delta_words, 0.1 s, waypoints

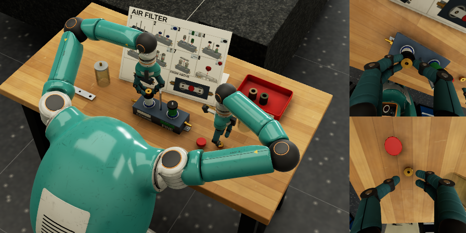R 169 1441 1099, 0 100 0, 50 0 87, 33, tips 0 -25 145, 12 25 147, -12 24 147. L -94 1372 1268, 0 100 -1, 100 0 -10, 20, tips 0 19 144, 12 -17 145, -12 -19 146. Base. Camera 2337, 0 77 64, 100 0 0

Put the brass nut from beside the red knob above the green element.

R left 1 away 1 tipaway 0 close 1t500500500i500500500m500500499 L left 1 away 1 ccw 53 open 12t500506501i500492501m500495501 B500499501
